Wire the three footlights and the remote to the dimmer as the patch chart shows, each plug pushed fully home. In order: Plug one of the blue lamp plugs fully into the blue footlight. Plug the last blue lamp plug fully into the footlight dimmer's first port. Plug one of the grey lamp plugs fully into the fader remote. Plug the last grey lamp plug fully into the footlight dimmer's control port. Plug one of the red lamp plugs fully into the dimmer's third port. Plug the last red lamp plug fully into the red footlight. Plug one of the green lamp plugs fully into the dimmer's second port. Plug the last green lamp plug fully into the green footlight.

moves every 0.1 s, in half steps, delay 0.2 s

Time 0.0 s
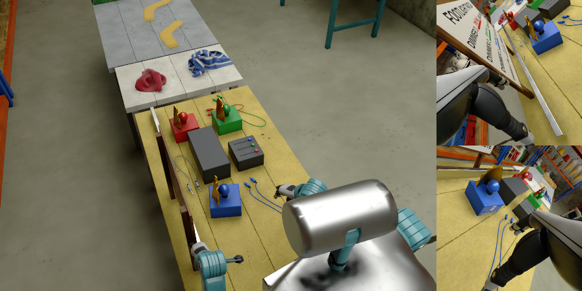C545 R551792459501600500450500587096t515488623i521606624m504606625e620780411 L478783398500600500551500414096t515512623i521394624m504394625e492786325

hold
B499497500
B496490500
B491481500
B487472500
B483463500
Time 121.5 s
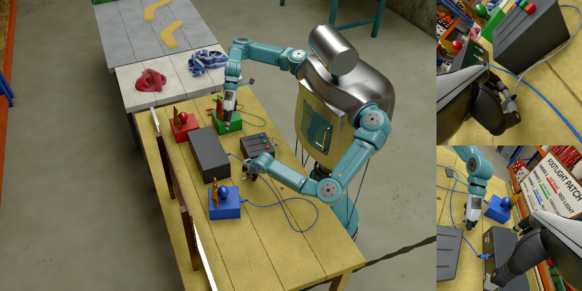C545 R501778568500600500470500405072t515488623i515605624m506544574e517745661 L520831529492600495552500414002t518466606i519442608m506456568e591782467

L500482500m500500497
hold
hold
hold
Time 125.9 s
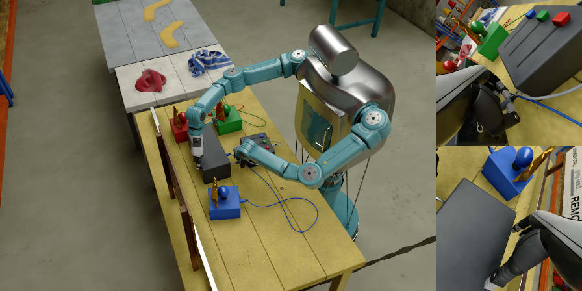C545 R462809543486593534500534406072t515488623i515605624m506544574e506753607 L510828547493600497534499406002t517466606i518443607m506455563e576778483

L492502497
L485502496502498499500
L483500497
L485500496
L486500494
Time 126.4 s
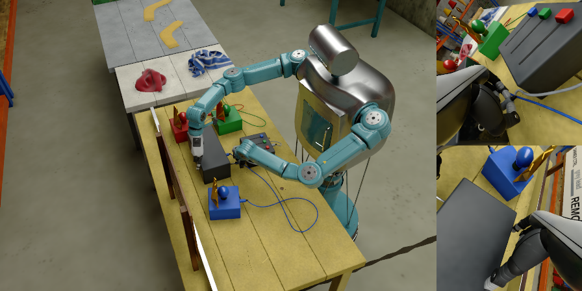C545 R462809543486593534500534406072t515488623i515605624m506544574e506753607 L509828547493600497534500406002t517466606i518443607m506455563e575778484

L486500494
L490500498
hold
hold
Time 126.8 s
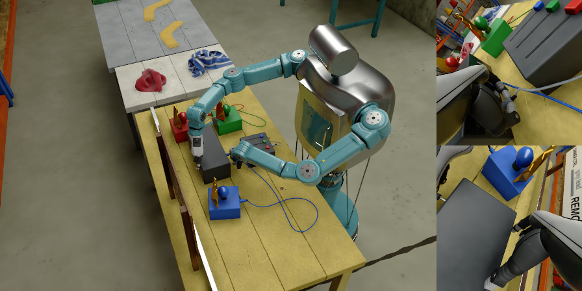C545 R462809543485593534500534406072t515488623i515605624m506544574e506753608 L506828546493600498535500406002t517466606i518443607m506455563e574777486

hold
R501500502 L496500497495500512500t501486493i502512493e504498485
L494500496492498524500t502482490i503516490e510500475
R501500502 L491500495490498529500i502516490
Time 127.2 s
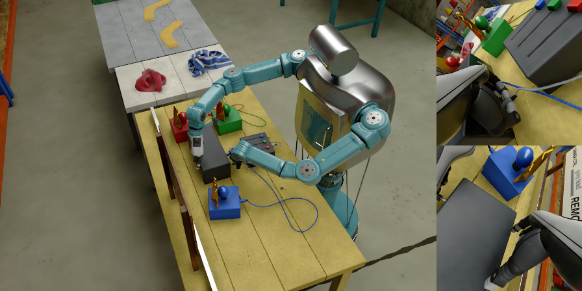C545 R462809543485593534500534406072t515488623i515605624m506544574e506753608 L505828546493600498535500406002t518466606i519443607m506455563e574777486

R503500501 L491500495489498528500i498515491
L488500495489498528500i501516490
R503502501 L488500495490498525500
L488498493494500516500
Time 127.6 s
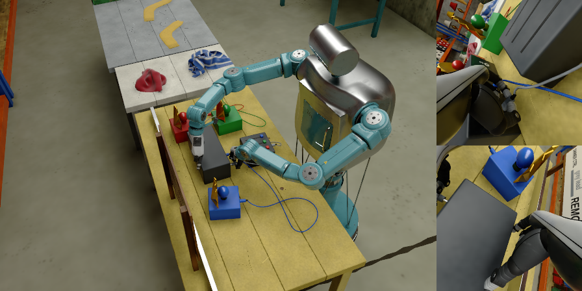C545 R463809543485593534500534406072t515488623i515605624m506544574e506753608 L504828545477597491536500407001t518465606i520443607m506455563e576777481

L485498492
Ri501500500
hold
Ri502500500
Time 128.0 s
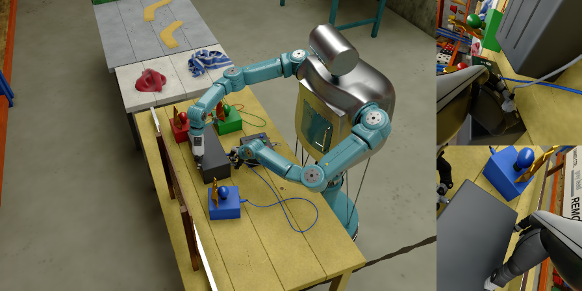C545 R463809544485593534499534406072t515488623i514606623m506544574e506754609 L502828544464592487536500407001t518465605i518443608m506455563e578778480

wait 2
Ri503500500
hold
R499502498 L493500495t501488494i503512493
R494502496 L501500497t500496498i501504498
R491504495500500500500i502500500 L509500500500500500500t500501500i500499500
R495508498i501498501 L518502505500502500500t500501500i500499500
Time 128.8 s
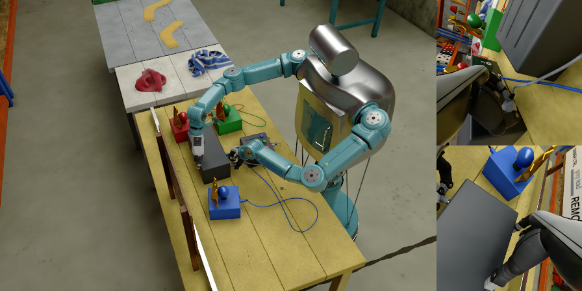C545 R463809544485593534499534406071t515488623i515605623m506544574e506754609 L501828544463592487536500407001t518465605i518443608m506455563e578778480

R500508500i499500501 L521502507t501503501i500499500
L514502506500502500500t501503501i500499499
Ri498501500 Lt500504500i499496499m500500501
Lt500501500m500501505
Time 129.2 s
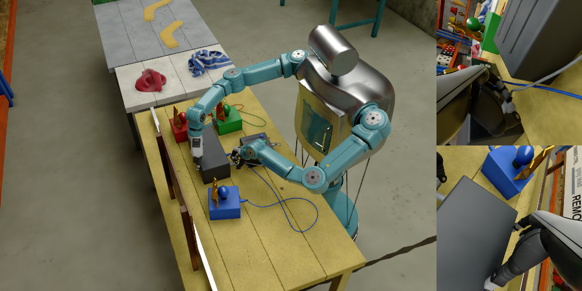C545 R462810543486593534499534406071t515488623i517605624m506544574e506754607 L504828545463592487535501406004t518467606i518441608m506455563e579779479

Li500497500m500502507
Lt499500500i500501500m500501509
Lt500495500i501505500m500500507
L499498498
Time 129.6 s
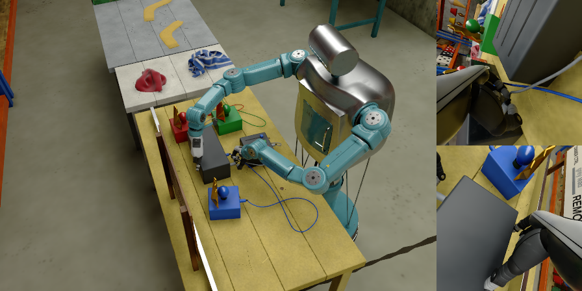C545 R462811543485593534499534406072t515488623i515606624m506544574e506754607 L505829545463592487534501406008t518469606i518437608m506456567e580780478

L499498498499500498500t500496500i501505500
Lt499498500i500505500
R503500501 L497500499t499498500i500505500
R508500503 L495500498t500498500i500505500
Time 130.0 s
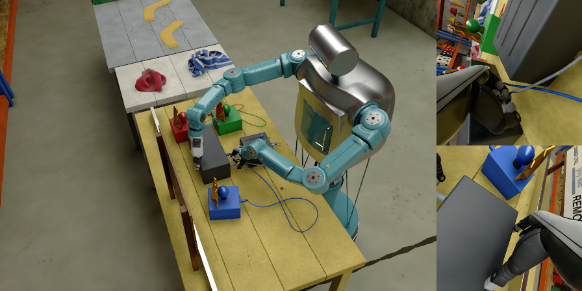C545 R462811543485593534499534406072t515488623i515606624m506544574e506754607 L505828545463592487534500406001t518465606i519442608m506456574e579779478

R512500505 L489498496t500502500i500503500
R512500505 L487498491t501496497i501506497m500500499
R513502505i502499501 L483498488t501489494i502510494m500500497
R514504502i504498501 L481498485t502485492i503513492
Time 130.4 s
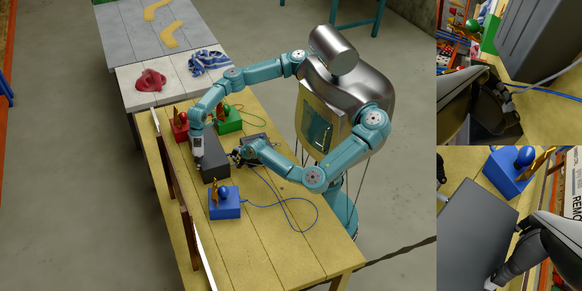C545 R463810544485593534499534406072t515488623i513607623m506544574e506754609 L504828545464592487534500406000t518465607i519446608m506456574e579779479

R514504502 L481496485t501486493m500500497
R517502503i507496502 L482494486m500500497
R520502504 L480492485m500500497
R521502503i508495503 L479492484m500500497
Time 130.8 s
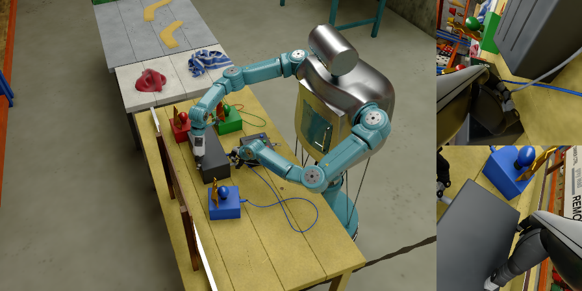C545 R464810544485593534497534406073t515488623i511607622m506544574e506754611 L503829545464592487534500406000t518463605i519447607m507456571e578779479

R523504502i509494504 L480492481m500500497
R525504501i510492504 L477492480
R525506501i511490505 L476490478m500500497
Ri512487506 L476490478
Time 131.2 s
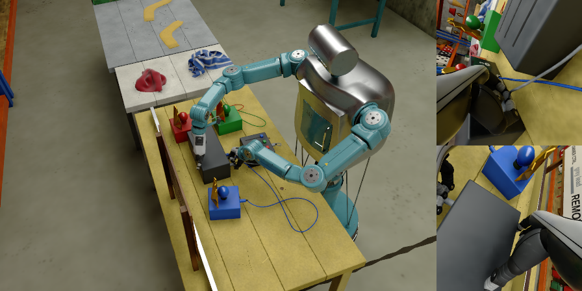C545 R465810545486593534494533406074t515488623i510611621m506544574e506754613 L502829544465593487533500406000t518462604i519447607m507456568e578778480

Ri512487506 Lm500500497
Ri513486506
Ri514485506
Ri514484506 Lm500499499
Ri515484506
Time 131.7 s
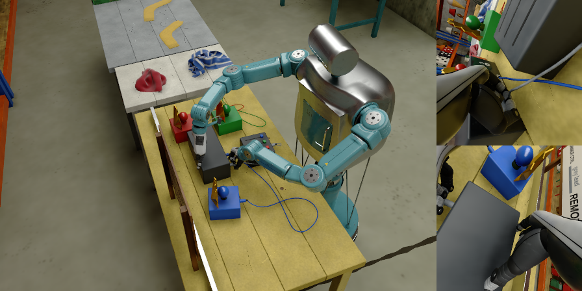C545 R465809545486593533493533406074t515488623i510609621m506544574e506754614 L501829544464593488533500406000t519462604i519447606m507456563e578778480

Ri515484506
Ri516482506 L479490479
R515510499 L482490482
R507510496i517482506 L489492486
R502510495i516483505 L493492490
R498510496 L497494495
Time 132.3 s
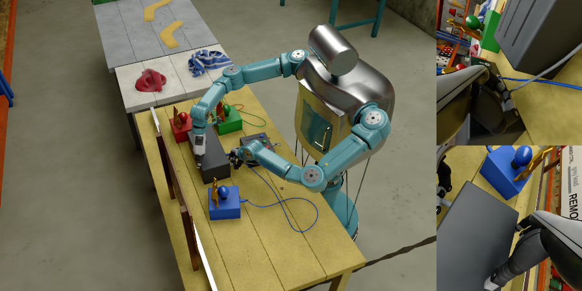C545 R465809545486593533493532406072t515488623i513606623m506544574e506754613 L501829544464592487533500406000t519462604i519447607m507455563e578778480

R496510497 L501496497
R497510499i508490502 L504496500
R501508502 L504496500
Ri503495501
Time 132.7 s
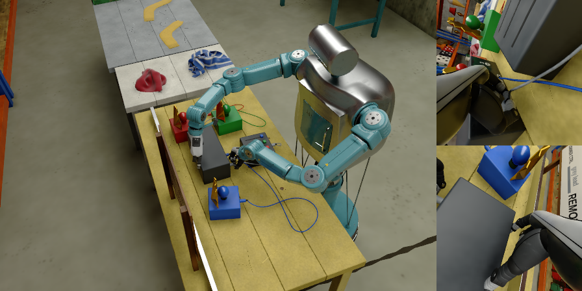C545 R462810543486593533496533406067t515488623i524596627m506544574e506754609 L502829544463592487534500406000t518462605i519447607m507455563e578779480

Ri500497501
Ri499498501 Lt501488494i503513492
Ri498498500
R505502502i498499500
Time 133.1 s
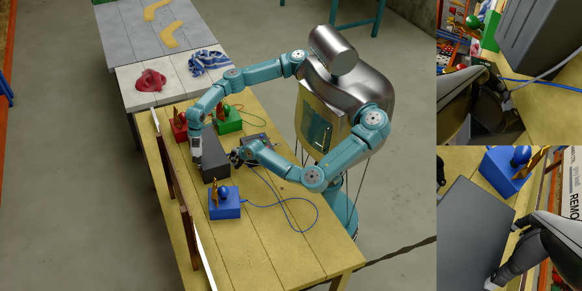C545 R461810543486593533498533406066t515488623i525593627m506544574e506754607 L502829544464592487534500406000t518462605i519447607m507455563e578779480

Ri498500500
Ri498502499 Li503514491
Ri498502499 L503498501
Ri498502499
Ri498503499
Ri498502500
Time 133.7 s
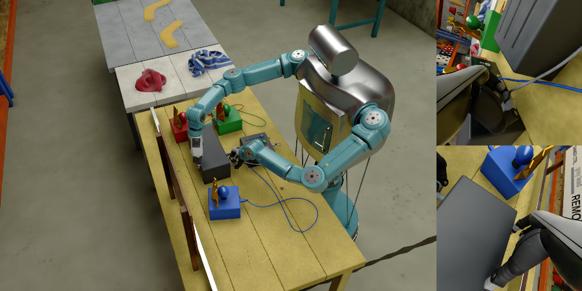C545 R462810543486593534499534406066t515488623i520595627m506544574e506754607 L502829544464592487534500406000t518461605i519447608m507455563e578779480

Ri497501500
Ri496504499
Ri497507498
Ri499507498
hold
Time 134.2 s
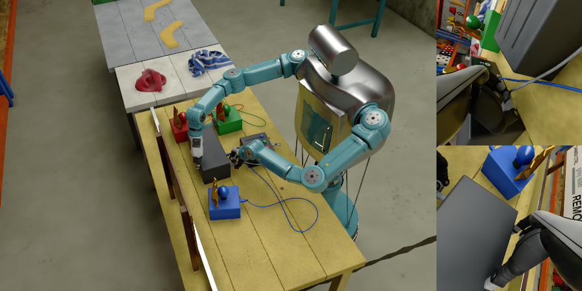C545 R462811543486593534499534406068t515488623i516598626m506544574e506754607 L502829544464592487534500406000t518461605i519447608m507455563e578779480

hold
Ri500501500
Lt501489494i502512492m500500501
Lt500496497i501504496m500501504
L500500500t500505501i499493499m499499507
Lt499508500i498488500m499501510
R500490500 L500490500t499509501i498488500
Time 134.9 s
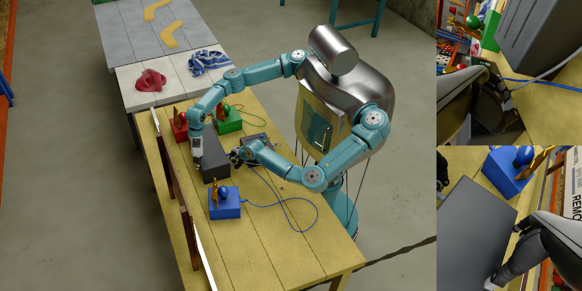C545 R462811543486593534499534406071t515488623i515604624m506544574e506754607 L502829544463592487534500406000t518461605i520447608m507456564e578779479

R500472500e496478502 L502466499t499508502m500501504
R501452511499498498500 L504444494502504495500t500504501i500498500m500500502
R502440532499496494500 L509426487506510484500
R504448558498494492500 L512418479507512474500i500501500
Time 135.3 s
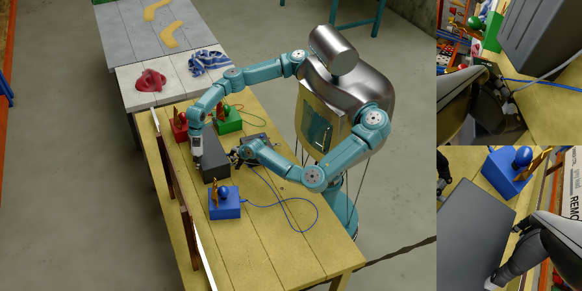C545 R462808543485593534499534406071t515488623i515604624m506544574e506753608 L502826544463592487534500406010t517470606i518434607m506457573e578777479

R505468584497492490500 L512416474508514467500
R509486600497492490500 L510424475509514469500
R509494605497492490500 L511438481507512474500
R509498605499492489500 L509458487505510482500
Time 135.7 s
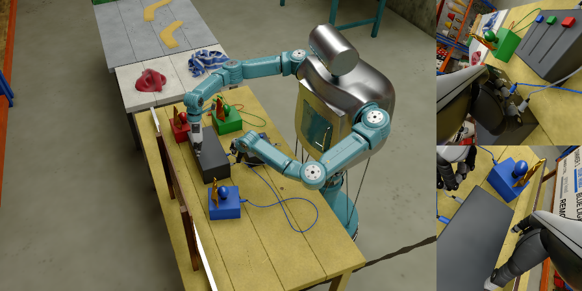C545 R463798554488594532505533406071t515488623i515604624m506544574e505749619 L505809540478597494526500404011t518472606i518434607m506456574e575768476

R508498603499492489500
R508500603499494489500e519496575 L500496500
R507500606499494489500e522492572
R509500605499492489500 L500500500e499492498
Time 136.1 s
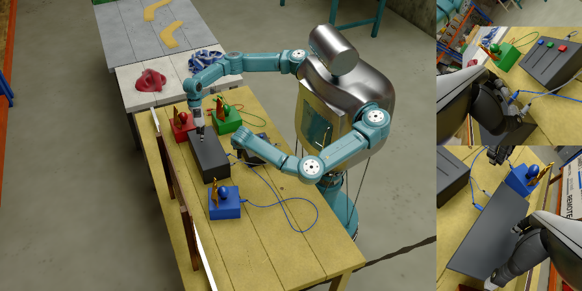C545 R465797577493595530513530406071t515488623i515604624m506544574e507750638 L507800537491600499519500402011t518472606i518434607m506456574e572762477

R510502602499492489500 Le499490498
R507506601499492489500
R505510602499492489500
R504518598499492489500
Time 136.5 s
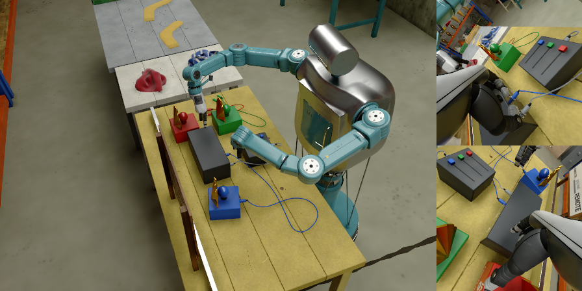C545 R467797599498596528520528406071t515488623i515604624m506544574e513748653 L507799537491600498519500402011t518472606i518434607m506456574e572761477

R507532592501490488500
R507548574501490488500
R505564547500494491500
R503568521502496495500
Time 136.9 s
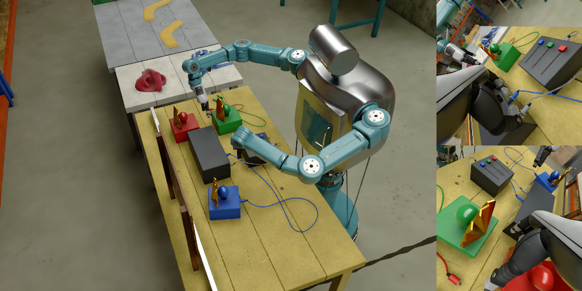C545 R469801621504596528529525408071t515488623i515604624m506544574e518749661 L507800537491600498520500402011t518472606i518434607m506456574e572761477

R501560506
R504540503
R513518505
R523504506
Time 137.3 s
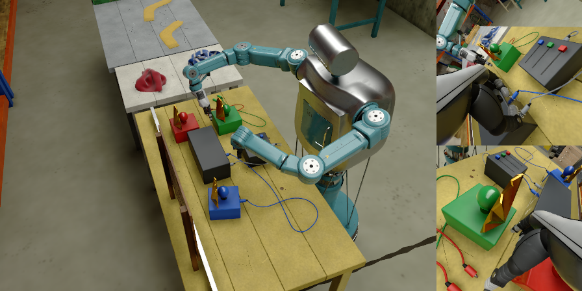C545 R470814627508596528533524409071t515488623i515604624m506544574e518754661 L507800537491600498520500402011t518472606i518434607m506456574e572761477

R529500508
R529498510
R532500511
R533500513i504502500
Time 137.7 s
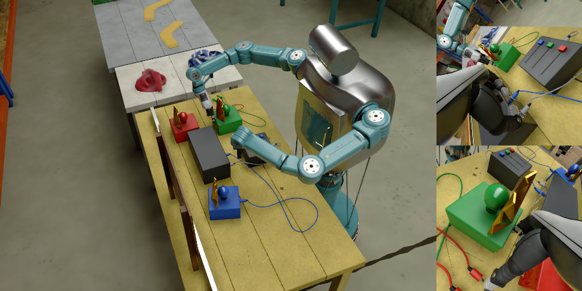C545 R473817628507596528533525409071t515488623i513604624m506544574e521754665 L507800537491600498520500402011t518472606i518434607m506456574e572761477

R533500513i505503500
R533500513
R533498513i506502500
R533498513
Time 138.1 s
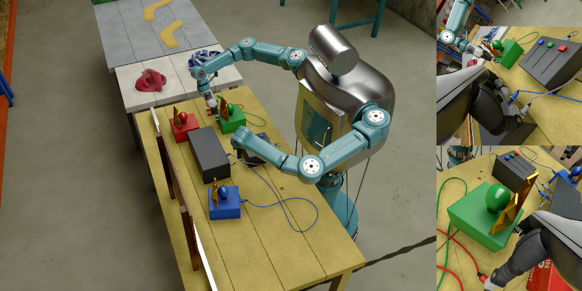C545 R479817631507596528532525409071t515488623i512605624m506544574e525752670 L507800537491600499520500402011t518472606i518434607m506456574e572761477

R534500510i505502500
Ri505502500
R499498498
R487490495i504501500
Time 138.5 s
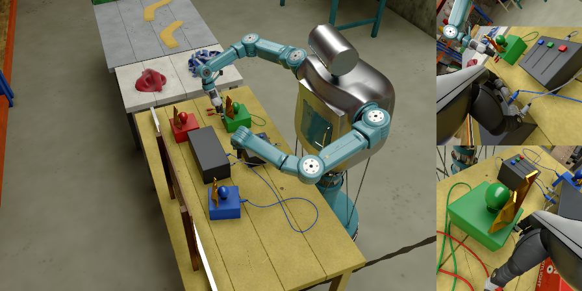C545 R485817633507596529532525409072t515488623i515606624m506544574e530750675 L507800537491600499520500402011t518472606i518434607m506456574e572761477

R488470495
R496454497i498499500
R500448500i496499500
R499456498
